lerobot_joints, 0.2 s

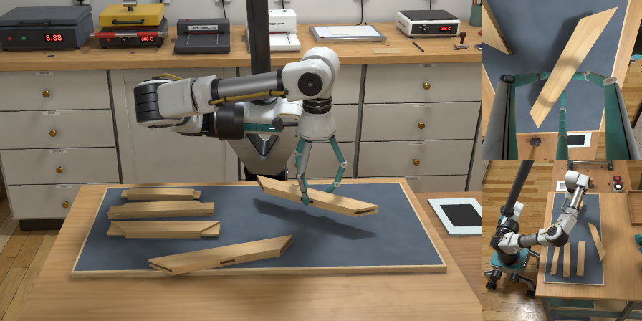R joints 142 3 -81 81 -66 103 105, 521 151 65, 0 0 -100, -92 40 0, 45, tips 0 -33 199, 22 15 199, -22 16 198. Torso joints 58. Camera 1639 150 692, -89 -13 -44, -14 99 -1
{"j1.pos": 142.1, "j2.pos": 3.5, "j3.pos": -81.5, "j4.pos": 80.5, "j5.pos": -66.5, "j6.pos": 103.1, "j7.pos": 105.2, "grip.pos": 26, "thumb_x.pos": 0.0, "thumb_y.pos": -32.5, "thumb_z.pos": 199.5, "index_x.pos": 22.1, "index_y.pos": 15.2, "index_z.pos": 198.7, "middle_x.pos": -21.9, "middle_y.pos": 15.5, "middle_z.pos": 198.2, "t1.pos": 58.3}

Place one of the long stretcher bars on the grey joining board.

{"j1.pos": 144.6, "j2.pos": 4.8, "j3.pos": -79.7, "j4.pos": 83.8, "j5.pos": -63.6, "j6.pos": 104.1, "j7.pos": 99.3, "grip.pos": 17, "thumb_x.pos": 0.0, "thumb_y.pos": -22.9, "thumb_z.pos": 197.9, "index_x.pos": 18.6, "index_y.pos": 8.8, "index_z.pos": 197.3, "middle_x.pos": -19.9, "middle_y.pos": 8.5, "middle_z.pos": 197.2, "t1.pos": 55.0}
